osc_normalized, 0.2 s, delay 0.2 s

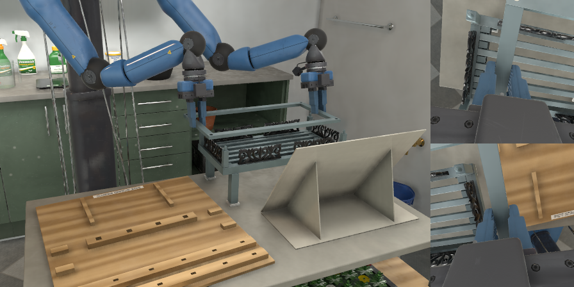R 494 142 1100, 21 -4 -98, -16 -99 1, 20. L 571 555 1100, 26 -5 -97, -16 -99 0, 20. Base. Camera 1489 -437 1492, -78 50 -37, 54 84 2

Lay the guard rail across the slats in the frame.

[-0.030, 0.127, -0.091, 0.000, 0.000, 0.000, 1.00, -0.023, 0.121, -0.087, 0.010, 0.000, -0.009, 1.00, 0.000, 0.000, 0.000]
